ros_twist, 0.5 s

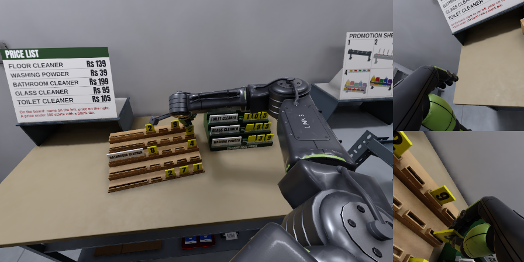R 555 -346 130, -7 -34 -94, 93 -36 6, 1, tips 15 39 124, 24 54 126, 6 55 125, -9 40 61, -21 40 55. L 450 276 335, 0 0 -100, -100 0 0, 96, tips 15 12 123, 21 -106 124, 4 -106 125, -13 -107 122, -28 -104 102. Base. Head -36 40. Camera 92 -49 569, 62 -45 -64, -59 -81 0

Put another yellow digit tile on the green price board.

right_twist: {linear: {x: -0.044, y: -0.244, z: 0.137}, angular: {x: 0.00, y: 0.00, z: -0.09}}
right_gripper: {position: 0.000}
right_thumb: {thumb_x: 0.000, thumb_y: 0.000, thumb_z: 0.000}
right_index: {index_x: 0.000, index_y: 0.000, index_z: 0.000}
right_middle: {middle_x: 0.000, middle_y: 0.000, middle_z: 0.000}
right_ring: {ring_x: 0.000, ring_y: 0.002, ring_z: -0.007}
right_little: {little_x: -0.002, little_y: 0.002, little_z: -0.006}
left_twist: {linear: {x: -0.001, y: -0.001, z: 0.001}, angular: {x: 0.00, y: 0.00, z: 0.00}}
left_gripper: {position: 0.096}
left_thumb: {thumb_x: 0.000, thumb_y: 0.000, thumb_z: 0.000}
left_index: {index_x: 0.000, index_y: 0.000, index_z: 0.000}
left_middle: {middle_x: 0.000, middle_y: 0.000, middle_z: 0.000}
left_ring: {ring_x: 0.000, ring_y: 0.000, ring_z: 0.000}
left_little: {little_x: 0.000, little_y: 0.000, little_z: 0.000}
cmd_vel: {linear: {x: 0.000, y: 0.000}, angular: {z: 0.000}}
head: {pan: 0.00, tilt: 0.00}
